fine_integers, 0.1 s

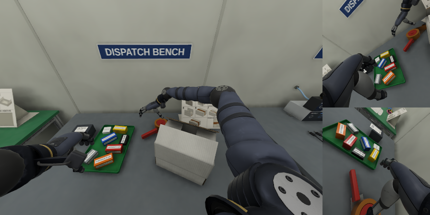R 655 -294 921, 1 2 -100, 62 79 2, 96, tips 15 -32 111, 21 125 111, 4 126 112, -13 126 108, -30 122 88. L 431 62 1084, 16 -7 -99, -91 39 -17, 73, tips 15 -3 125, 21 -90 126, 4 -91 126, -13 -91 121, -27 -92 108. Base. Head -32 36. Camera 125 -46 1424, 69 -43 -58, -53 -85 0
65494,-29437,92070,10289,29666,309,9600,1504,-3228,11088,2090,12497,11142,380,12620,11240,-1277,12638,10821,-2968,12161,8763,43058,6247,108444,-16763,25349,-2174,7288,1501,-272,12459,2117,-9045,12554,377,-9076,12580,-1287,-9135,12125,-2734,-9161,10835,0,0,0,-5570,6200

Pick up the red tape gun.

65870,-34163,89849,10812,29499,175,9600,1508,-3248,11076,2083,12509,11135,382,12617,11247,-1283,12635,10827,-2975,12172,8781,43074,6263,108441,-16763,25347,-2172,7327,1491,-272,12505,2132,-8987,12550,381,-9072,12584,-1291,-9123,12125,-2744,-9266,10801,0,0,2,-5564,6202
